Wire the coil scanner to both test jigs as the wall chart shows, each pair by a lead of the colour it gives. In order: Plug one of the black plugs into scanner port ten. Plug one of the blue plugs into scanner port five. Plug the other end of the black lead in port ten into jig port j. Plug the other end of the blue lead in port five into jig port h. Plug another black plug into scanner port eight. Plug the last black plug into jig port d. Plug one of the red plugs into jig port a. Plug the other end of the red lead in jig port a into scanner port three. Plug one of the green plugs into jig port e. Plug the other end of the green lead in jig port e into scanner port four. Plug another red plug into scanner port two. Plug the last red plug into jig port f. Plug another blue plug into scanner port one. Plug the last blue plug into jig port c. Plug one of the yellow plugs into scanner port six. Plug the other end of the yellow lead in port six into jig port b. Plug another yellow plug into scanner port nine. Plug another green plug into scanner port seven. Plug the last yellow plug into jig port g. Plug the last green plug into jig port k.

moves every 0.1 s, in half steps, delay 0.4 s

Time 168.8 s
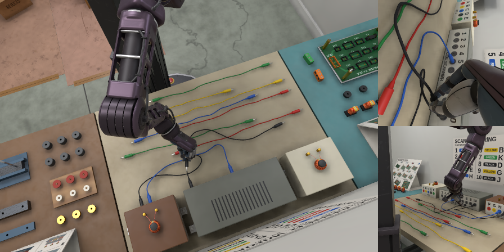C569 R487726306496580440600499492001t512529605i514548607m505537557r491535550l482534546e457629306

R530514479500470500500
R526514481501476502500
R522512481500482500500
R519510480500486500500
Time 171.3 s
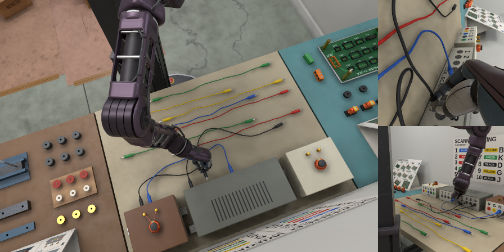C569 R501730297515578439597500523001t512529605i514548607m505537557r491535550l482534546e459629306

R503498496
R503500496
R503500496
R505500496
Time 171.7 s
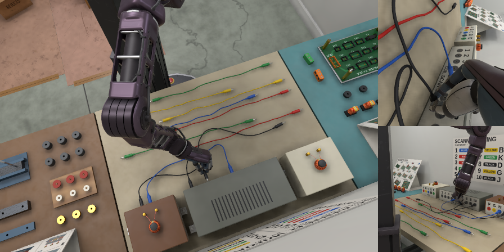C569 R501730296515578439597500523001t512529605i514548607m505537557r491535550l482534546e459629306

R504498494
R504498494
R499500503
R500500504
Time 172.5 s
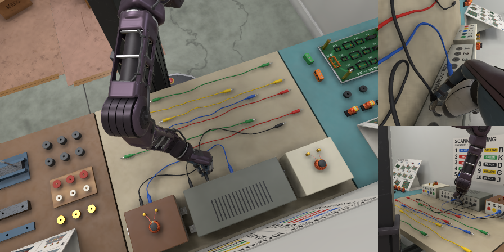C569 R502730294515578439597500523001t512529605i514548607m505537557r491535550l482534546e459629306

Rt501505499i500495499
Rt501500500i501500500
Rt500498500i500502500
Rt500496500i500504500
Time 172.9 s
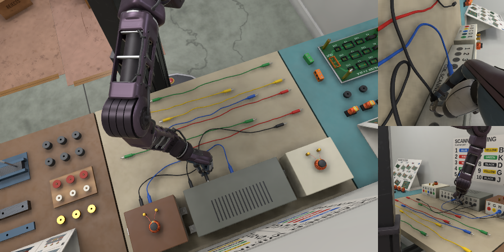C569 R502730294515578439597500523001t512529605i514548607m505537557r491535550l482534546e459629306

Rt500493499i498510499m500500501r500500501l500500501
Rt501495499i499506498m500500503r500499502
Rt501500499i499502499m500500502r500498503l500500501
Ri500498500m500500502l500500501
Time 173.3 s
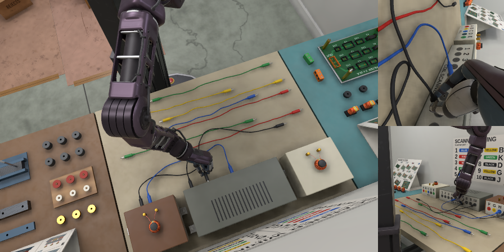C569 R502730294515578439597500523003t512528606i514550607m505537557r491535550l482534546e459629306

R500500504500498500500i500497500m500500502r500499502l500500501
R497500508500494500500r500500502l500500501
R494500510500492500500m500500502l500500501
R492500511502492499500m500500502l500500501
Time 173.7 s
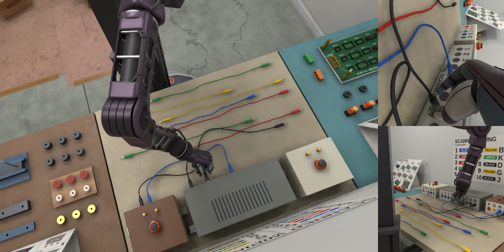C569 R502730294515578439597500523011t512523605i513556605m505537559r491534552l482534546e459629306

R493500512502492499500r500501501
R494500512503492501500l501499502
R495500509501492502500
Rl500500501
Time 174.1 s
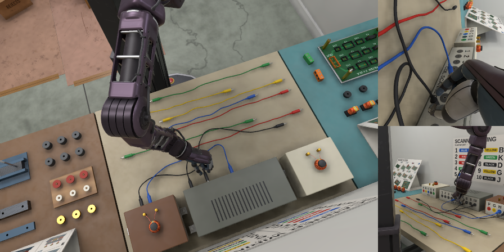C569 R501730295517578440597500526007t512525604i513553606m506537561r491533554l481534548e459629306

R500500504l500499501
hold
hold
R503498501t500505500i500495500
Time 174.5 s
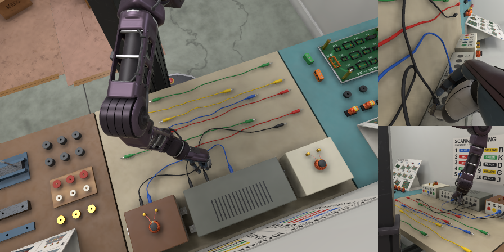C569 R500730297520579442595499531007t512525604i513553606m506537562r491534555l482533549e458629306

R502498499
Ri500494500
Rt500504500i500494500
Rt500504500i501494500
R501500502t500504500i501496499
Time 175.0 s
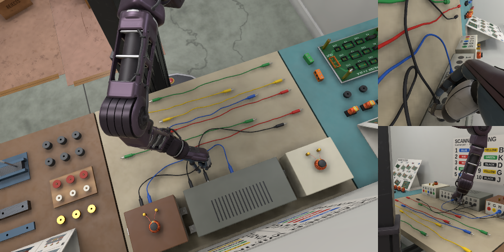C569 R500730297520579442595500532004t512527604i513551606m506537562r491534556l482532550e458629306

Rt500504500i500499499
Rt500505500
Rt501503499i501495498
Rt501508497i502489496m500500498r500500498l501501498
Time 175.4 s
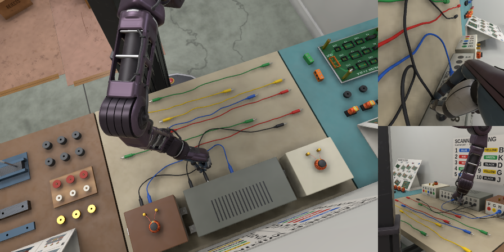C569 R500730297520579442595500532000t513532604i514546606m506537562r491534556l482532550e458629306

Rt501508497i502489496m500500497l501500498
Rt501510497i502491496r500500497
Rt501511496i501491496m500500497l500500498
Rt502512496i501491496m500500497r500500498
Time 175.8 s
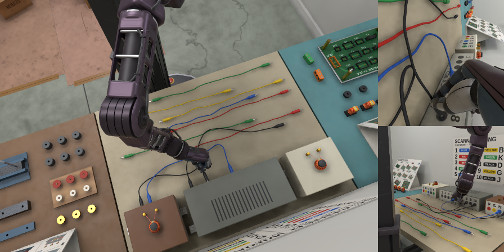C569 R500730297520579442595500532000t513534605i514541605m506537562r491534555l482533550e458629306

Rt503511496r500500498l501500498
Ri499496498m500500497r500500498l501501498
Ri501495497r500500498
Rm500500498r500500498l500500498
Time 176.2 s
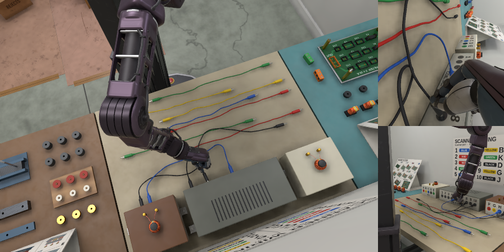C569 R500730297520579442595500532000t510537604i518534602m506537559r491534553l482533548e458629306

Rt506499501i499507503m500501500r500501499l500501499
Rm500500503r500501501l500500501
Rm500500504r500500503l500500503
Rt506509498i501493497r500500502l500499502
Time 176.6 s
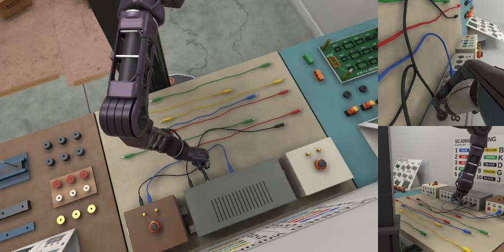C569 R499730297520579442595500532000t507538603i516533602m506537555r492534550l483534546e458629306

Rt506509497m500500498r500501499l500500499
Rr500500498
Rr500500498
Rm500500498r500500498l500501498
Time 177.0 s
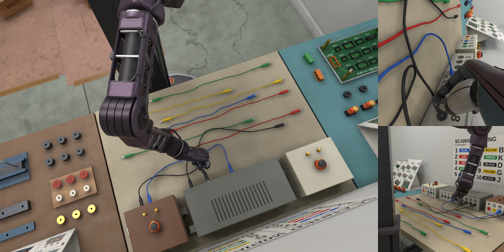C569 R499730297520579442595500532000t507538603i515537603m506537558r492534552l482534547e458629306

Rm500500498r500500498
Rt505497502i498508503m500500501r500501500l501500500
Rm500500504r500500503l501499503
Rt505497502m500500505r500499505l501499504
Rt506508497i501491496m500500502r500500502l500500502
Rt506509497m500500498r500500498l500500498
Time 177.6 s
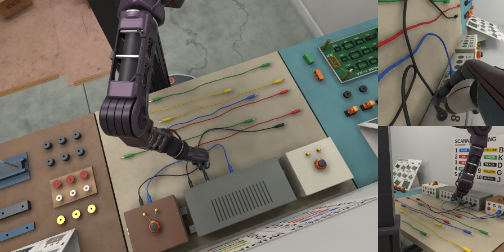C569 R500730297520579442595500532000t508540602i516534602m506537555r492535549l482534544e458629306

Rr500500498l500500498
Rt505497502i498507503r500500498l500500498
Rm500500501r500500501l500500501
Rm500500503r500500503l500500503
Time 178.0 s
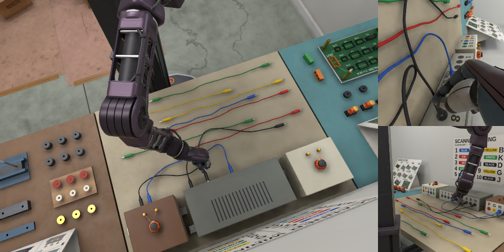C569 R499730297520579442595500532000t507539603i515537603m506537559r492534553l483533547e458629306

Rt506506498i500497499
Rt507508497i501495498m500500499r500500499l500500499
Rt506506498i501496498
Rt506497502i499505502m500500499r500500498l500500499
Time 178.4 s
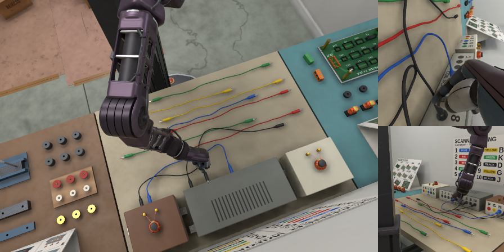C569 R500730297520579442595500532000t507538604i515537603m506537557r492534550l482534545e458629306

Rt506506498i500496498m500500501r500500501l500500501
Rt506508498i500494498m499500500r499500500l500500501
Rt506503498i500499499m500500501r500500501
Rt506493501i499509502m500500502r500500502l500500501
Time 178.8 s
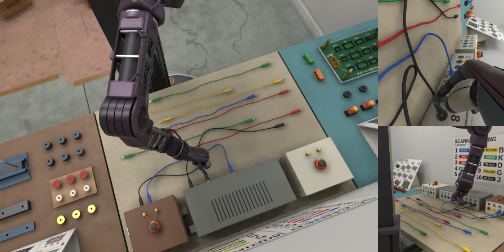C569 R500730297520579442595500532000t507540603i515537603m506537557r492534551l482534546e458629306

Rt506487501i498516502m500501503r500499504l501499502
Rt506487502m500500504
Rr500500502l500499502
Ri498509502m500500501
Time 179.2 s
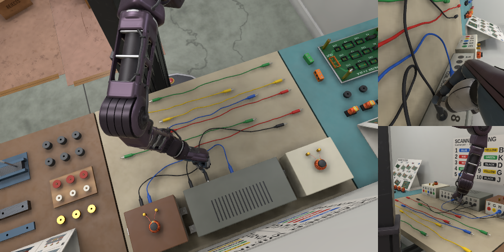C569 R500730297520579442595500532000t507539603i515537603m505537558r491534551l482533547e458629306

Ri498509502m500500501l500500501
Ri498510502
Ri498511502
Ri498512502
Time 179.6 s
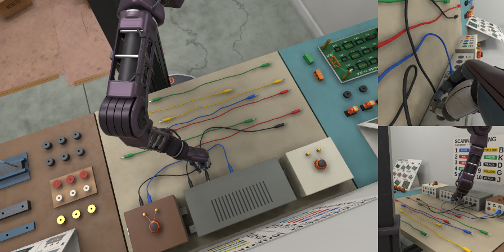C569 R499730297520579442595500532002t512527604i514546604m505537562r492533555l483532549e458629306

R506502499i498513502
R508502498i498513503
R510504498i498514503
R512506497
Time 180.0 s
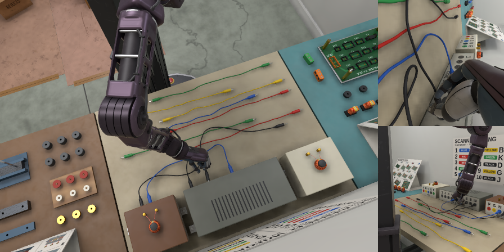C569 R499730297520579442595500532004t513526605i514548604m505537563r492534555l482532550e458629306

Ri498515503
R512508497i497517503
Ri497518503
R511506495i497519503
